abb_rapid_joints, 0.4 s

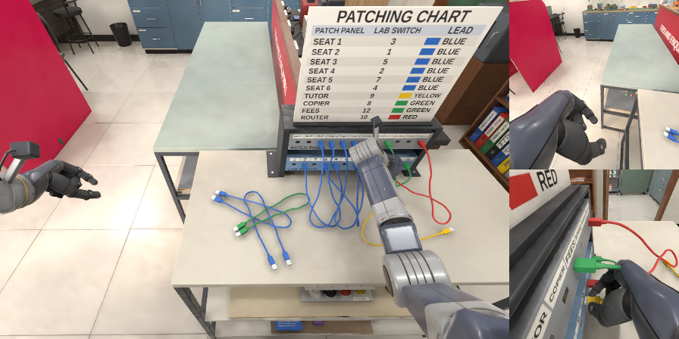R joints 21 46 -27 49 -24 -69 121, 684 -414 900, 61 -6 -79, -18 -98 -7, 0, tips 9 39 123, 16 60 126, 7 45 63, -10 43 56, -22 42 50. L joints 84 41 -52 114 52 -85 39, 455 364 1063, 28 -46 -84, -85 -53 0, 15, tips 15 -26 124, 15 -69 125, 7 -43 74, -10 -40 66, -22 -39 60. Torso joints 632. Base. Head 0 47. Camera 109 0 1493, 68 0 -73, 0 -100 0
T_ROB_R: MoveAbsJ [20.7,46.3,-26.8,49.1,-23.7,-68.9,121.5], vmax, fine, tool0;
T_ROB_R: g_MoveTo 0.0;
T_ROB_R: Set_thumb [9.2,39.1,122.8];
T_ROB_R: Set_index [15.5,59.9,126.5];
T_ROB_R: Set_middle [6.7,45.0,63.0];
T_ROB_R: Set_ring [-10.0,43.0,55.9];
T_ROB_R: Set_little [-21.9,42.0,50.5];
T_ROB_L: MoveAbsJ [84.5,40.9,-52.3,113.9,52.1,-85.4,39.0], vmax, fine, tool0;
T_ROB_L: g_MoveTo 15.0;
T_ROB_L: Set_thumb [15.1,-25.8,123.8];
T_ROB_L: Set_index [15.4,-68.5,125.3];
T_ROB_L: Set_middle [6.5,-43.1,74.5];
T_ROB_L: Set_ring [-9.7,-40.5,66.2];
T_ROB_L: Set_little [-21.5,-38.9,59.7];
Set_torso [632.0];
Set_base [0.0,0.0,0.0];
Set_head [0.0,47.0];

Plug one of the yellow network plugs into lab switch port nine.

T_ROB_R: MoveAbsJ [21.5,45.2,-26.9,51.0,-23.7,-68.6,120.6], vmax, fine, tool0;
T_ROB_R: g_MoveTo 0.4;
T_ROB_R: Set_thumb [20.6,76.1,102.2];
T_ROB_R: Set_index [24.9,16.6,100.3];
T_ROB_R: Set_ring [-10.3,42.4,56.2];
T_ROB_R: Set_little [-21.4,41.6,50.8];
T_ROB_L: MoveAbsJ [84.6,40.9,-52.2,114.0,52.1,-85.5,39.0], vmax, fine, tool0;
T_ROB_L: g_MoveTo 14.7;
T_ROB_L: Set_thumb [15.3,-25.7,123.9];
T_ROB_L: Set_index [15.3,-68.5,125.3];
T_ROB_L: Set_middle [6.5,-43.2,74.6];
T_ROB_L: Set_ring [-9.8,-40.5,65.6];
T_ROB_L: Set_little [-21.4,-38.9,59.8];
Set_base [0.3,0.1,0.1];
Set_head [-0.2,46.9];
